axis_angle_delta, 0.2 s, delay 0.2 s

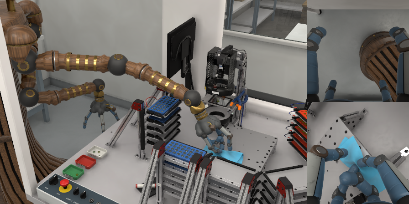R 938 -709 920, 41 -40 -82, -58 58 -57, 2, tips 0 -47 179, 11 0 173, 0 -26 114, -11 0 173. L 440 13 687, 0 0 -100, 0 -100 0, 195, tips 0 110 179, 110 0 179, 0 -110 179, -110 0 179. Camera 320 -1953 1950, 20 85 -49, 97 -23 -1

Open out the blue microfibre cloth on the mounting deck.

right position: -0.9 -0.6 2.3; rotation: 0.13 0.85 -0.51 0.1; gripper: 0.2; thumb: 0.0 0.0 0.0; index: -1.1 0.0 -0.7; middle: 0.0 0.0 0.0; ring: 1.2 0.0 -0.7
left position: 0.0 0.0 0.0; rotation: -0.31 -0.95 -0.09 0.1
